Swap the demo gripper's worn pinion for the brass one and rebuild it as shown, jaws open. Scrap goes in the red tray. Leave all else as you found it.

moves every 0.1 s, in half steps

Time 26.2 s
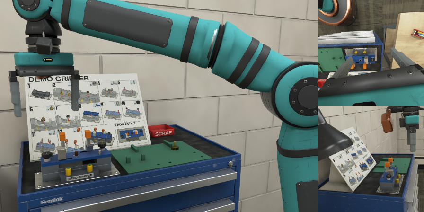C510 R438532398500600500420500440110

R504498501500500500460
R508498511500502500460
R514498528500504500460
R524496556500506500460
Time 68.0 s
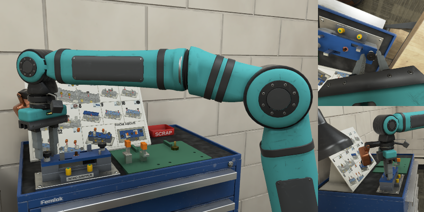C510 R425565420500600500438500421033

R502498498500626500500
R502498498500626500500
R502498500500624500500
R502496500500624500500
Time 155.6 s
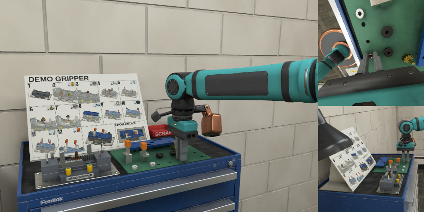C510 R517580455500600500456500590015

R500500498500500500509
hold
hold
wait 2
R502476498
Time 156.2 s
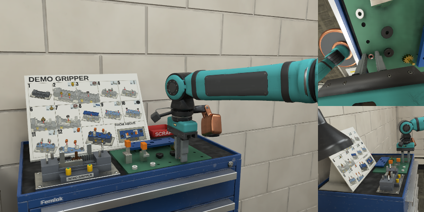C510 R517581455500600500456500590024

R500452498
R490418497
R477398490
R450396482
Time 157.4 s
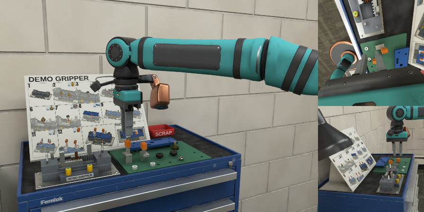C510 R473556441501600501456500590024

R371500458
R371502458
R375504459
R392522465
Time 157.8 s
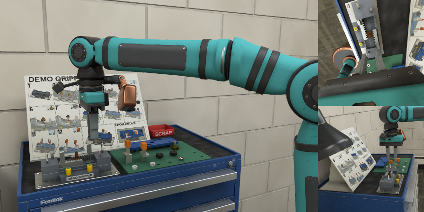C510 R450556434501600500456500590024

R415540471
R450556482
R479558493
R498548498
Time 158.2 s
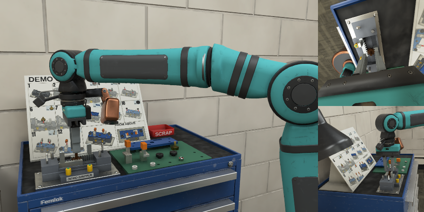C510 R441566431501600500456500590024

R502536498
R502520498
hold
hold
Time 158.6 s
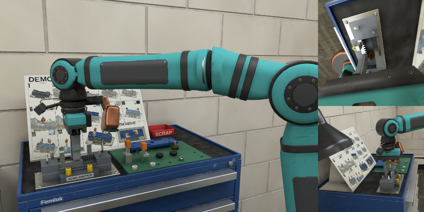C510 R441570431500600500456500590024

hold
hold
hold
R504496501
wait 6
R502496500500500502476
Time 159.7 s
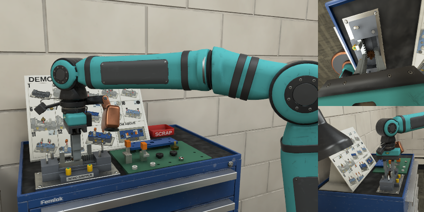C510 R441570431500600500456500590024

hold
hold
R504498499500500500500
hold
hold
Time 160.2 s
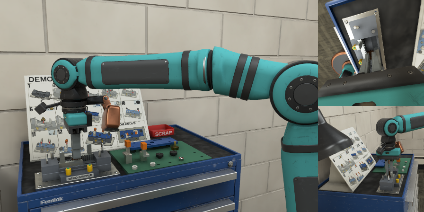C510 R441570431500600500456500590007

R502484500
R502472500
R502466500
R508464501500502500500
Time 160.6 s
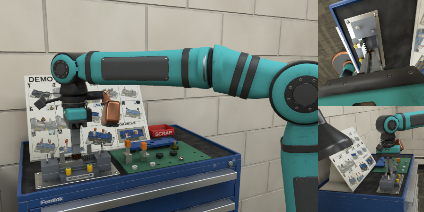C510 R441566431500600500456500590007

R522444516500508500500
R542422533500516500500
R566426555500520500500
R586450570500522500500
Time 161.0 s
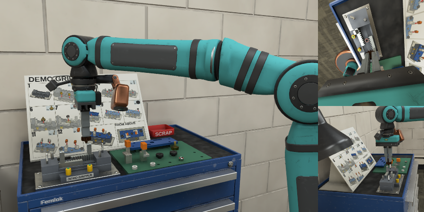C510 R449555438500600500465500594007

R597478582500522500500
R600490584500522500500
R600496588502522498500
R600498588502524498500
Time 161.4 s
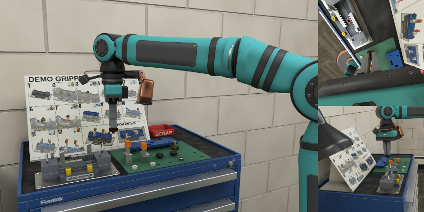C510 R466553453500600499478500598007

R597498590502524498500
R597498592500524500500
R595498593502522498500
R593500595502522498500
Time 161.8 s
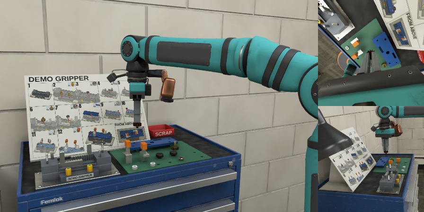C510 R483553469499600499493501600007

R588500599502522498500
R586502600500522498500
R583508604500518498500
R579514605502514498500
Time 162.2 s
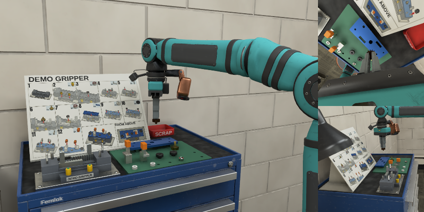C510 R498554488500600499505501600007

R572520608
R566526609
R557532614
R547534616500500500500
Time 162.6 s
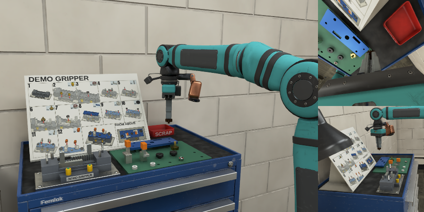C510 R509559508500600500507500600007

R530536622
R512536621
R486536617
R466534606
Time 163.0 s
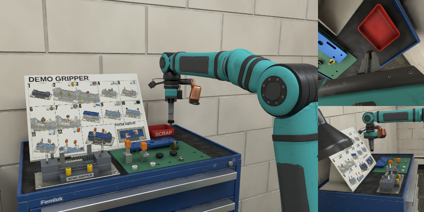C510 R510565529500600499507501600007

R457526582
R461518555
R476506527
hold
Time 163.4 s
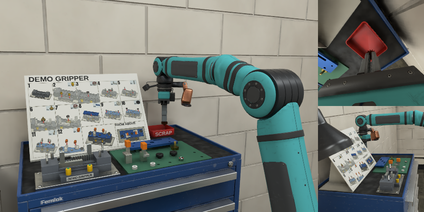C510 R504569539500600499507501600007

hold
hold
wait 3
R499498496
hold
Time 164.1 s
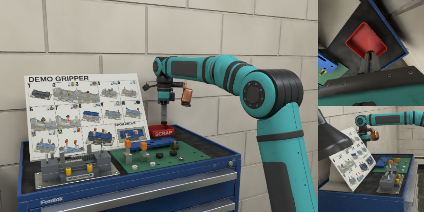C510 R504569539500600500507500600007

R499498496
hold
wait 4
R498510498
R496524497
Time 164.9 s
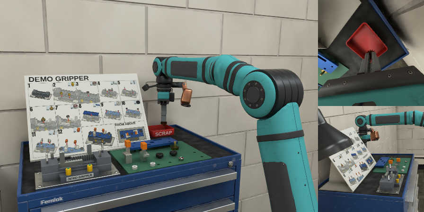C510 R504569539500600500507500600007

R497534495
R499532496
R501526496
R502520498
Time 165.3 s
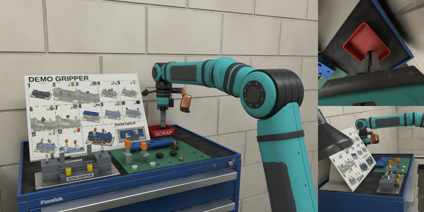C510 R503575538500600500507500600007

R502512498
hold
hold
R500500498500500500514
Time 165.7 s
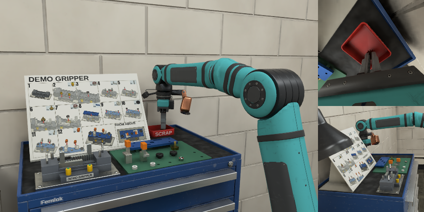C510 R504577538500600500507500600007

R500500498500500500506
hold
R500496498
hold
hold
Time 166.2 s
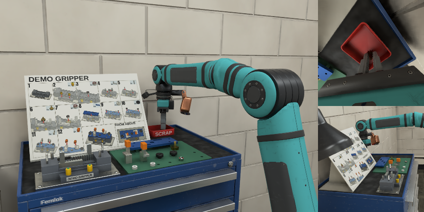C510 R504577538500600500507500600013

hold
R500480498
R501460496
R506446487502496500500
R516446472500490500500
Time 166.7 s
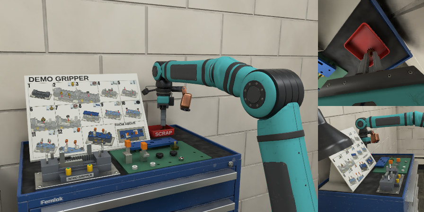C510 R504572538500600500507500600013

R531460444500482500500
R543478416500476500500
R547490394500472500500
R544494383500470500500
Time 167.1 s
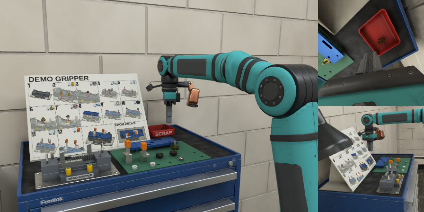C510 R510567525500600500493500600013

R533498380500470500500
R525498378500470500500
R513498377500470500500
R505498377500470498500
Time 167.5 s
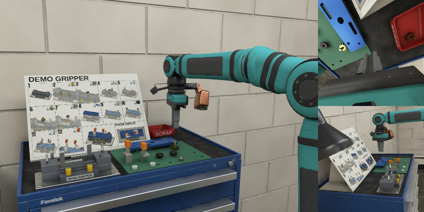C510 R515567504500600500475500597013

R496498382500472500500
R492500392500474500500
R490506418498480500500
R492514444498486500500
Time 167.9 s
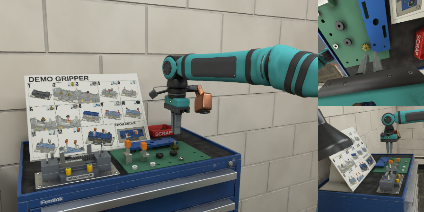C510 R514568484500600501459499591013

R496520473
R500520488
R501514496
hold
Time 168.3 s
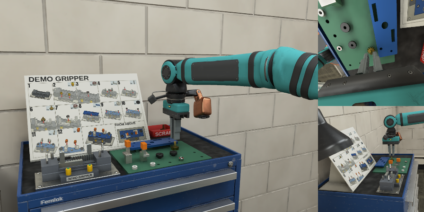C510 R513572481500600500457500590013

hold
hold
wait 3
R502504498
R502510500
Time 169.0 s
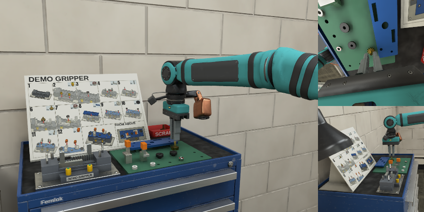C510 R513572481500600500457500590013

R502518500
R502520500
R500522498
R500522498
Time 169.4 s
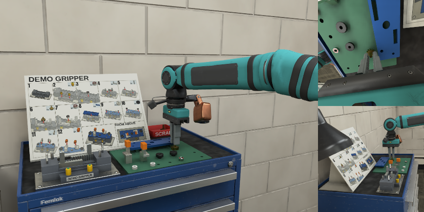C510 R513576481500600500457500590013

hold
R502506498
hold
hold
hold
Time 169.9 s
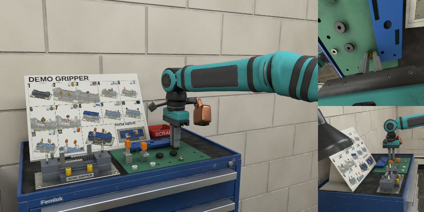C510 R514578481500600500457500590013

R500498498500500500487
hold
hold
hold
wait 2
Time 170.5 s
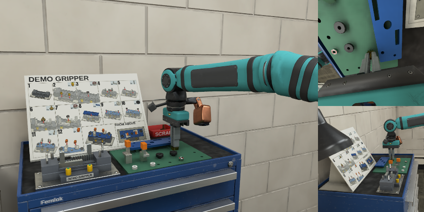C510 R513578481500600500457500590007

R502484498
R500466498
R497432495
R487406490
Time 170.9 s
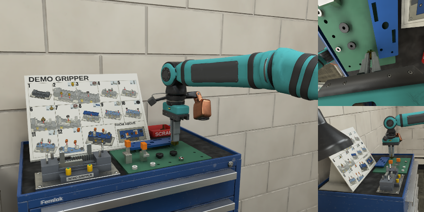C510 R513571481500600500457500590007

R469394477
R447400462
R424426444
R407454433
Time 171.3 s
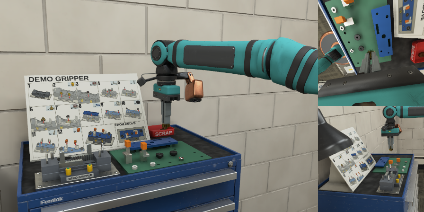C510 R503555474500600500457500590007

R398478426
R394492423
R392498423
R392500423
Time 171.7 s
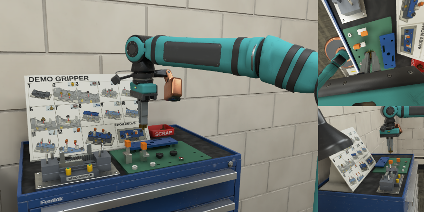C510 R484553461501600500457500590007

R392498423
R392500423
R392500423
R392500423
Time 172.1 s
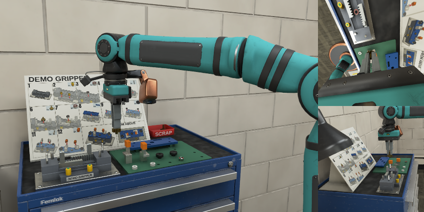C510 R464553447501600500457500590007

R394500423
R396502425
R405514433
R418532441
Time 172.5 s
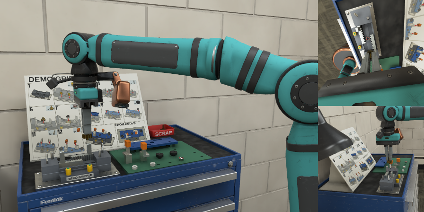C510 R446555435501600500457500590007

R447550462
R475560480
R495552495
R502538498
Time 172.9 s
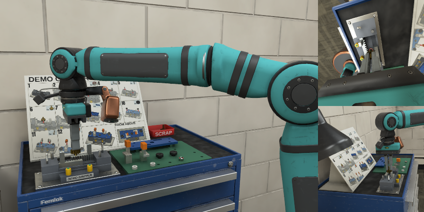C510 R441564431500600500457500590007

R502520498
hold
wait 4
R504496501
R506496501
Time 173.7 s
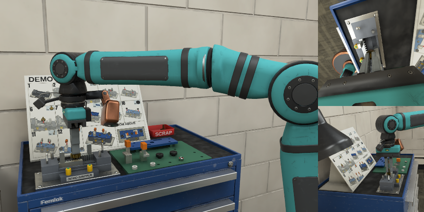C510 R441567431500600500457500590007

hold
R504496501
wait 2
R502498500
R504500501
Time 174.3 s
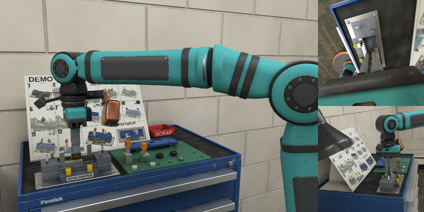C510 R441566431500600500457500590007

R504504501
R504508499
R502510498
R502510498
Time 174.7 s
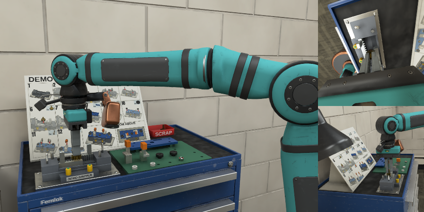C510 R441568431500600500457500590007

R502510500
R504510501
hold
hold
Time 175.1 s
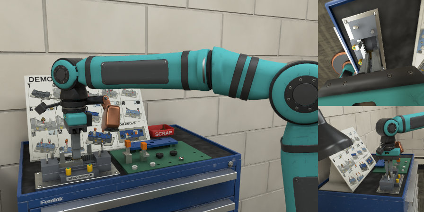C510 R441570431500600500457500590007

R502498498
hold
hold
R502498500500498500520
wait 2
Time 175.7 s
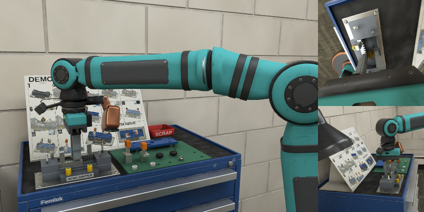C510 R441570431500600500456500590027

hold
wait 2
R504478499
R504458499
R514438502
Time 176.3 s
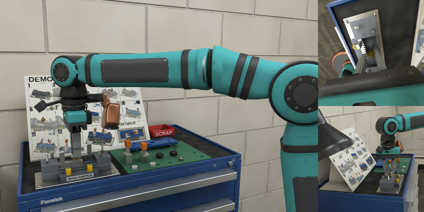C510 R441567431500600500456500590027

R527434506
R560444517
R589462528
R612480535
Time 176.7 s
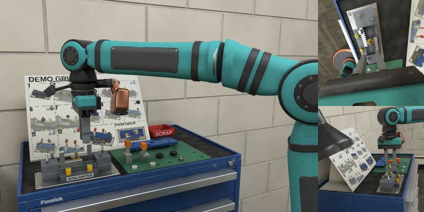C510 R450558434500600500456500590027

R620492537
R622496537
R624498537
R624498537
